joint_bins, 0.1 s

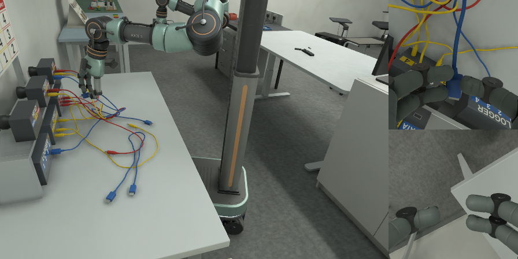R joints -14 12 124 12 -105 -75, 350 -271 168, 8 1 -100, 14 99 2, 24, tips 0 -21 129, 12 20 130, -12 20 131. L joints -9 45 104 41 -73 -32, 457 430 170, 32 -1 -95, -70 67 -24, 8, tips 0 15 131, 12 -8 132, -12 -13 132. Torso joints 887. Base. Camera 33 1250 580, 5 -85 -53, -99 -9 5

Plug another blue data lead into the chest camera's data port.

128 128 128 128 128 128 49 128 128 128 128 128 128 128 128 128 136 125 118 133 127 107 0 128 128 128 128 128 128 128 128 128 128 128 128 128
